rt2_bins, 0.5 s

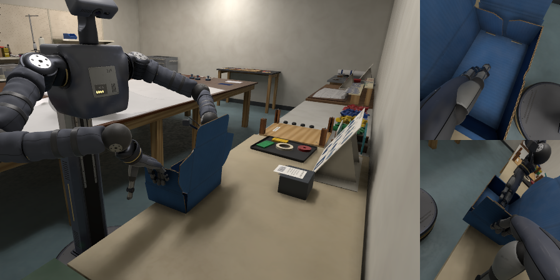R 485 -181 916, 0 -2 -100, -2 100 -2, 96, tips 17 -11 123, 21 106 124, 4 105 126, -13 106 122, -29 106 101. L 438 119 847, -58 0 -82, -65 61 46, 30, tips 56 -104 74, 27 -143 97, 4 -153 102, -18 -145 97, -40 -123 85. Base. Camera 1035 -721 1347, -48 81 -34, 85 52 3

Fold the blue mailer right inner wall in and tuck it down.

0 125 131 134 177 129 128 76 128 143 130 128 115 129 128 117 128 128 115 128 129 114 135 128 128 128 128 128 128 216 128 128 128 128 128 128 128 128 128 128 128 129 128 128 128 128 128 128
